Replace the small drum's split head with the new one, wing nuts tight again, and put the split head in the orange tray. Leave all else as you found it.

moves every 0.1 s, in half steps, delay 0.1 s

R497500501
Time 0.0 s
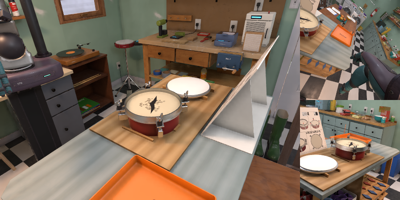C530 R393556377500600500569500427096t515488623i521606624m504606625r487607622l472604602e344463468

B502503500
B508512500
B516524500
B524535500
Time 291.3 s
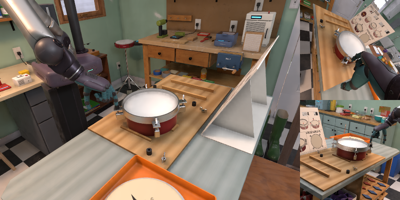C530 R457589398500600499598500518055t515500624i514596625m506544574r490540566l479539559e379480432

Rt500493500i505505501m499510532
Rt500492499i506505500m499539546
Rt500492499i504505500m501559537
Ri502503499m501551517
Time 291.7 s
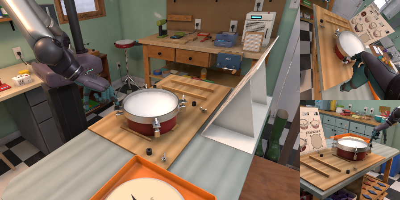C530 R456589398500600500598500518071t515493624i519603625m505555608r490540566l479539559e379480432

Ri503504499m501523502
Ri504502499m500509499
hold
Ri501500500
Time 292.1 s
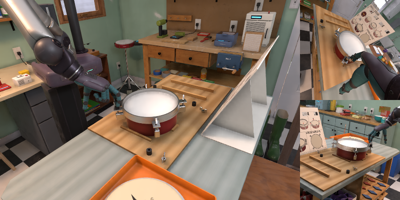C530 R456589398500600500598500518096t515488623i522606624m506603625r490540566l479539559e379480432

hold
hold
R499474502
R507450505500502500500t500503501i500496501m500496500
R538446518500510500500
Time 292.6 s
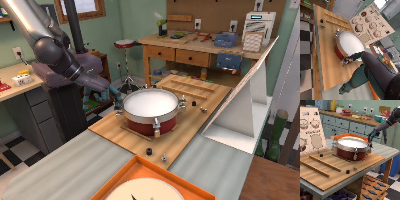C530 R456589398500600500598500518096t515488623i524606624m506606625r490540566l479539559e379479432

R575462532500520500500t500507501i500493501m500494500
R609484544500528500500t500505500m500495500
R626494546500532500500t500505500i500495500m500494500
R631498549498534499500t500505500i500495500m500494500
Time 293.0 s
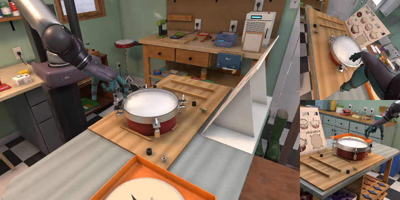C530 R466582402500600500600500510089t515495624i523598625m506600625r490540566l479539559e385475438

R631496550499534497500t500504501i500498500m500497500
R631496550499534497500t500510501i500496500m500495500r500501498l500500498
R628498551499536497500t500510500i500495500m500494500r499500500l500500501
R631504550498536499500r500500501l500500501
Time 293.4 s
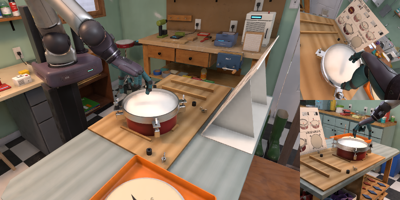C530 R488582410500600500599500490079t515501625i523594625m506594625r490540565l479539559e401473441

R633506549498536499500t500505499i500490500m500490500e629506565
R631504549498534499500i500495500m500495501e625514570
R628504545498534499500t500507500i500492500m500492500e622522577
R628502545499534497500t500504500e624530593
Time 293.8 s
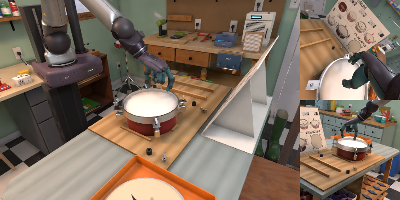C530 R510583418500600500595500470060t515510624i523585625m506584625r490540566l479539560e421474451

R628504545498534499500t500508500i500491500m501491500e623542606
R630506548498536499500t500501500i500499500m500499500
R624512546498536499500t500506500i500497500m500497500r500500498l500500498
R600536540498530499500t500503500i500495500m500495500r500500499l501500500
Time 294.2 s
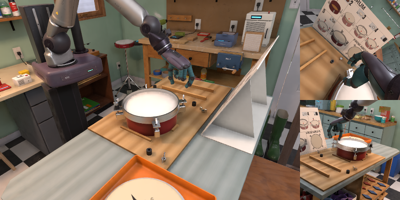C530 R532584426500600500588500452046t515517624i523577626m506577625r490540566l479539560e441480467

R571564528t500504500i500495500m500495500
R536586517498510499500t500504500i500495500m500495500r500500501l500500501
R515590506i500498500m500499500
R504576501i500498500m500498500
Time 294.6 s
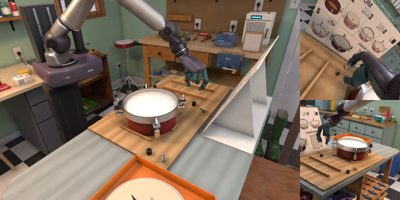C530 R546593432500600500581500441037t515521624i523573625m506573625r490540566l479539560e456491478

R502556501t500504499i500497499m500497499l500500499
R500532500t500499500i500499500m500499500l501500500
Rt500499500
hold
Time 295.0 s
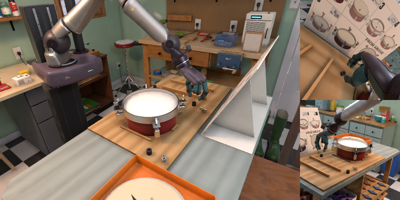C530 R547604432500600499580500440031t515524624i523570625m506570625r490540566l479539559e461497479

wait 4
R496498499
hold
hold
hold
R496512500
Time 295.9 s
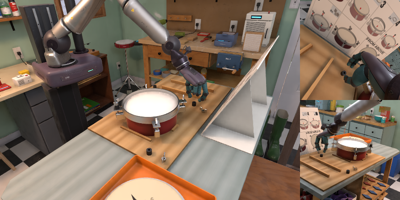C530 R547604431500600499580500440033t515522624i523571625m506571625r490540566l479539560e462498479

R495526502
R494536504500498500500
R496534505
R497526503
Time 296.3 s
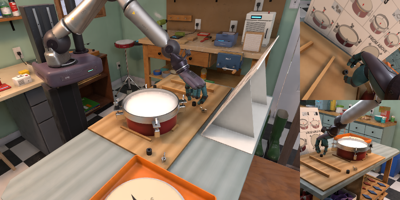C530 R547609432500600499580500440033t515522624i523571625m506571625r490540566l479539560e463499479

R496520500
R496514499
hold
R498500499
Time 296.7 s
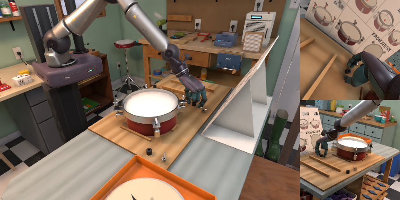C530 R547612432500600499581500441033t515522624i523571625m506571625r490540566l479539560e464502478

Rt500506500i500494500m500494500
Rt500512500i500488500m500488500
Ri500488500m500488500
Rt500510500i500494500m500495500
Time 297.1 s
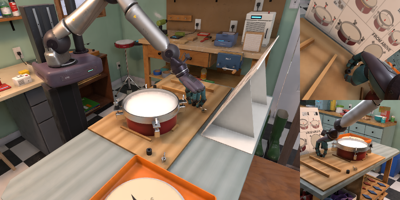C530 R547612432500600499581500441019t515529625i524563626m506562625r490540566l479539560e464502478

Rt500505500i500497500m500497500
Rt500502499i500498499
Rt501507497i499495498m500496498r500500498l500500499
Rt501513495i499493497m500494497r500500497l500500497
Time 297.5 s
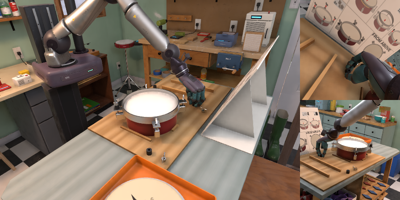C530 R547612432500600500581500441012t515531625i524558625m506558626r490540566l479539560e464502478

Rt502515495
R496486500i499493498r500500497l501500497
R496460500m499495498r500500497l501501497
R497428501r500500497
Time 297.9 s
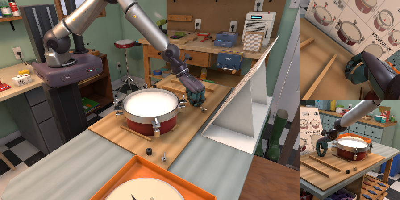C530 R547611432500600500581500441009t515534624i524558625m506557625r490540562l479539556e464502478

R497398501r500500497l500500498
R498382499i498492497m500495498r500500497l500500498
R495380496t502509498i498493498m501497499l500500498
R489396489500506500500t501507498i499494498m501498499r499501498l500501498
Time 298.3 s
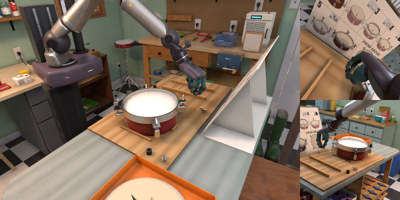C530 R547595432500600499580499441008t515534623i524558625m506556625r491540559l479540553e459494479

R482422480500516500500i499494498
R476450475500526500500
R473470470500538500500r500501499l500501499
R470482468500544500500
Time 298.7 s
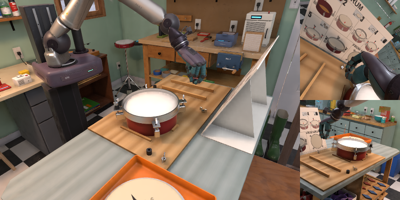C530 R544583429500600499574499433009t515533624i524558625m507557625r490541557l479541552e453488481

R467490465500548500500t502510498i498493498m499497499r500501499
R466494462500548500500t502511497m499496498r500502499
R464496460500548500500i498493497
R465498458500548500500i498492496
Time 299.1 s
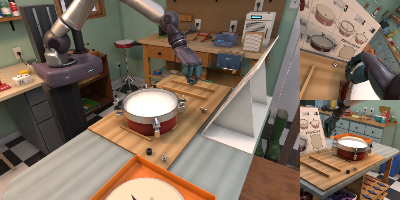C530 R539582423500600500554500416009t515534624i524558626m506557625r490542556l478541551e455490488

R466498456500550500500i498492497
R467500459500550500500
R466502461500548500500
R471508469500540500500
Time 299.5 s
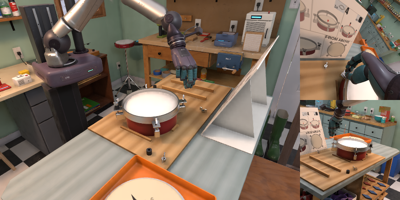C530 R534582416500600500528500404009t515534624i524558625m506557624r490543556l478541551e458494491

R478516478500526500500
R487520488
hold
R496506499498502499500
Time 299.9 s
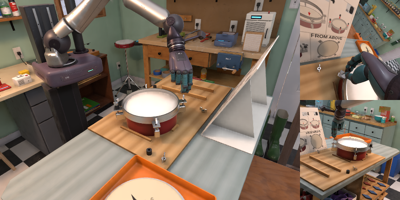C530 R531584412500600500513500401009t515534624i524558625m505557624r490543556l478541551e461498492

hold
hold
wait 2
R496502500
R497506503
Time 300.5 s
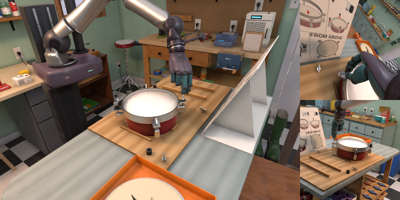C530 R531585412501600499513499401009t515534624i524558625m505557624r490543556l478541551e462499492

R496510505
R497512503
R497514503
R497514501
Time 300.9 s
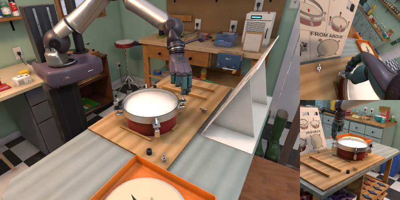C530 R531586412500600499513499401009t515534624i524558625m505557624r490543556l478541551e462500493

R496514500t501511496i498491497m501497499
R497498501
hold
R497496501
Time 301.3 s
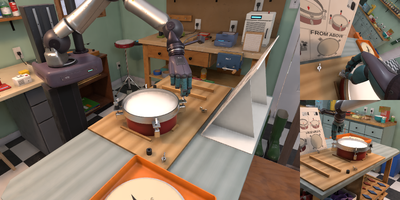C530 R531588412501600499513499401008t515534623i523558625m506557625r490543556l478541551e463500493

hold
hold
hold
hold
R496500499
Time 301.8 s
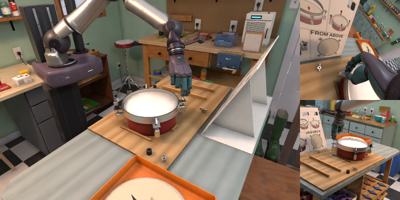C530 R531588412500600499513499401009t515534623i523558625m507557625r490543556l478541551e462500493

R496500500
hold
hold
R494500500
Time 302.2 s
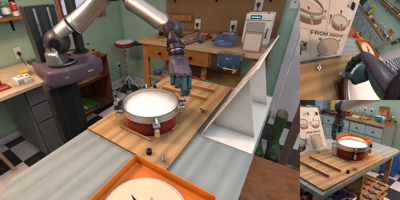C530 R531588412501600499513499401009t515534623i523558625m507557625r490543556l478541551e462500493

hold
R492498499
R495498496
R498500495
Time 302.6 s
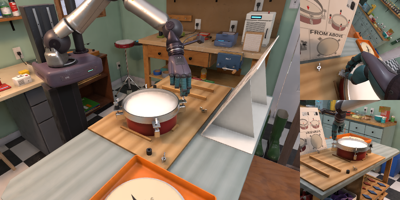C530 R530588412501600499513499401009t515534623i523558625m507557625r490543556l478541551e462500493

R501500496
R504500500
R503500503
R500500504
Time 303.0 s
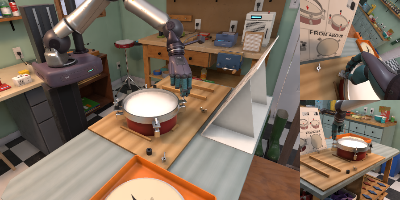C530 R531588412500600499513499401009t514534623i523558625m507557625r490543556l478541551e462500492

R497500507
R495500507
R494500504
R493500501
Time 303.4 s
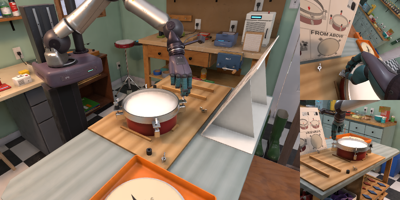C530 R531588413501600499513499401009t514534623i523558625m507557625r490543556l478541551e462500493

R494500498
hold
hold
hold
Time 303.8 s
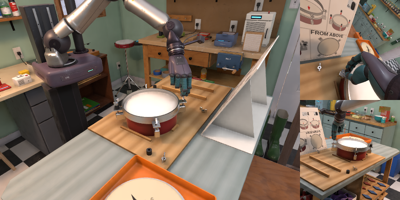C530 R531588413501600499513499401009t515534623i523558625m507557625r490543556l478541551e462500493

R496504499
R496510499
R496514499
R498498499
Rt503511497i498490496m499496498
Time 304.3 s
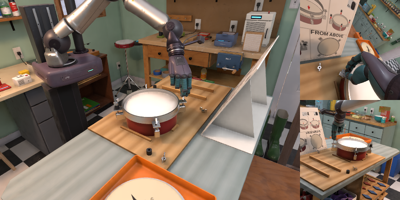C530 R531588412501600499513499401009t514534623i523558625m507557625r490543556l478541551e463500493

hold
R496498499
hold
hold
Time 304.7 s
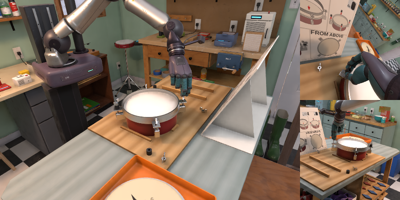C530 R531588412500600500513499401009t515533624i523557625m506557624r490543556l478541551e462500492

Rt502511497i499492497m500497499
Rt502508499i499494498m501499500
hold
R497498501t502508498
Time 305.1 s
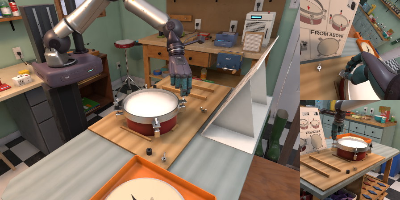C530 R531588412500600499513499401009t515533624i524557625m506557625r490543556l478541551e462500492

R497500503t502510497i498493497m500498499
Rt502511496i498492497m500497498
R492500503t502508497i499493497m500498499
R491498501
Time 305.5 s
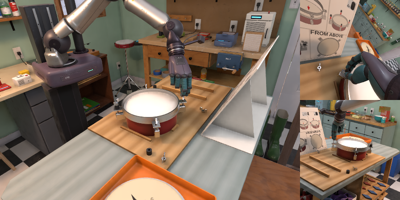C530 R531588412501600499513499401009t515533624i523557625m506557625r490543556l478541551e462500493

R491498496t502508498
R496498494t501508498
R500498494
R504498495
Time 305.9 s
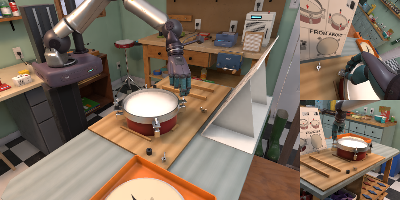C530 R530588412500600499513499401009t515533624i524557625m506557625r490543556l478541551e462500493

R506498500
R505500504
R503500508
R499500508
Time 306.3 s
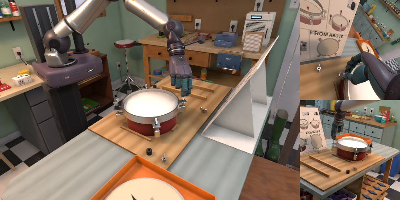C530 R531588412500600499513499401009t515533624i524557625m506557625r490543556l478541551e463500492

R494500509
R490500504
R487500501t503509498i498494498
R487498495
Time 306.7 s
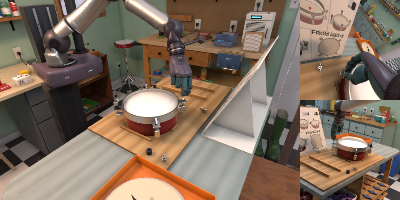C530 R531588413500600499513499401009t515533624i524557625m506557625r490543556l478541551e462500493

R490498492
R495498491
R497498490502500501500t501510497i498492497m500497499
R501498492t501512496
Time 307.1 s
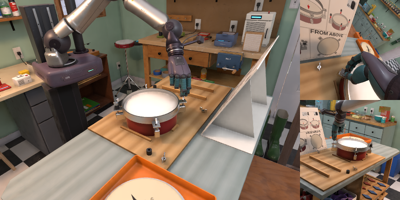C530 R530588413501600499513499401010t516532624i524557625m507557625r490543556l478541551e462500493

R504498495t501513496i498492497
R503498499t501514496
R499498502
hold
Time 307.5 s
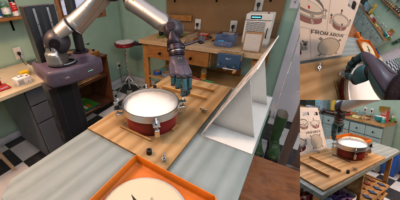C530 R531588412500600500513500401009t515532624i523556625m507556625r490543556l478541551e463500492

R494500500
hold
hold
hold
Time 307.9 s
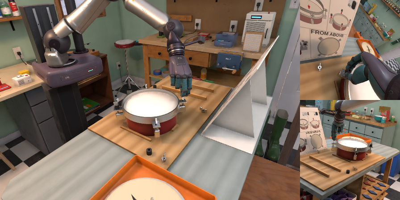C530 R531588412500600500513500401009t515532624i523556625m507556625r490543556l478541551e462500492

hold
R496502499
R496508499
R496512499
R496514499
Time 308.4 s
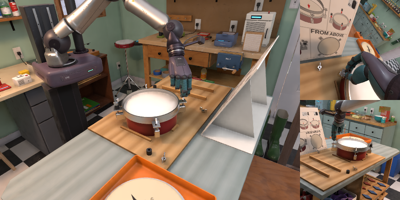C530 R531589413500600500513500401009t515532624i523556625m507556625r490543556l478541551e463500492

R496514500
R496514500
R496516500
R496514500
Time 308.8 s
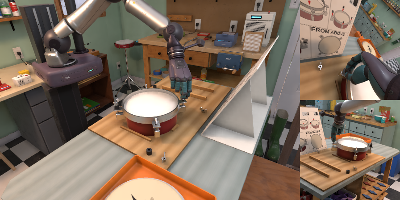C530 R531591413500600500513500401009t515532624i523556625m507556625r490543556l478541551e463501492

R496514500
R496510499
hold
hold
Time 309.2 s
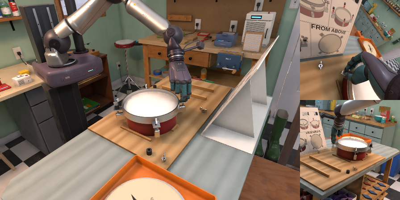C530 R531594413500600500513500401009t515532624i523556625m507556625r490543556l478541551e464503492

Ri499494498
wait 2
Rt501508498i499496499
R496498499t500501500i500499500m500499500
Rt500498500i500502500m500502500
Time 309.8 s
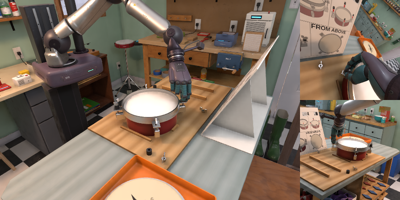C530 R531594413500600500513500401009t516532624i524557625m507556625r490543556l478541551e464503492

Rt500496500i500504500m500504500
Rt500493499i500509499m500511500r500499501l500499501
R497496501t500491500i500512500m500512501r500499502l501497503
Rt500496500i500509501r500498506l500498505
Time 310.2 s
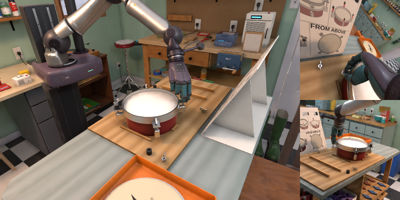C530 R531594412500600500513500401019t515527624i524561625m507561625r490543556l478541551e464503492

Rr500499504
R497492501i500501500m500502500l500500502
R498476499r500498503l501500502
R500456500r500498503
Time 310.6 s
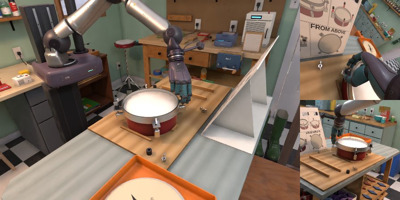C530 R531594412500600500513500401032t516523624i524570626m507570625r490541561l478539556e464503492

R508440501r500499503
R514438503500494500500l500500502
R516456504500480500500r500501501
R514476503500466500500r500501501l500500502
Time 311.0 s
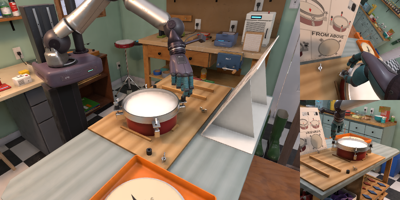C530 R532586413500600500513500401032t516523624i524570625m507571625r490539564l479539558e462499492

R510490502500456500500r500501501
R507494503498452499500
R509494506498450499500
R509494506500450500500m500499500
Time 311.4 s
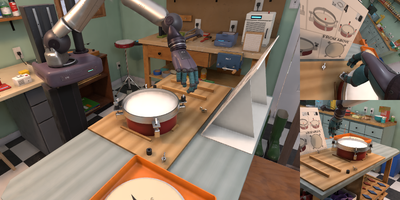C530 R535583413500600500535500406032t516523624i524570625m507571625r490540566l479539560e459494488

R510496506501450498500
R511496504501452498500
R513496505501452498500
R514498503500452500500t499501500i500499500
